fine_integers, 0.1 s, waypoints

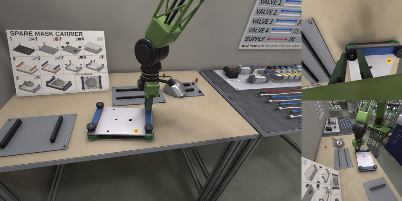R 792 197 42, 0 1 -100, -90 45 0, 27. Base. Camera 403 526 446, 61 -54 -58, -63 -78 6
79241,19700,4232,-16508,26665,103,2747,0,0,0

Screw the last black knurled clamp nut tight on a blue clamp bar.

79154,19699,4348,-16304,26785,97,0,5,6,-4
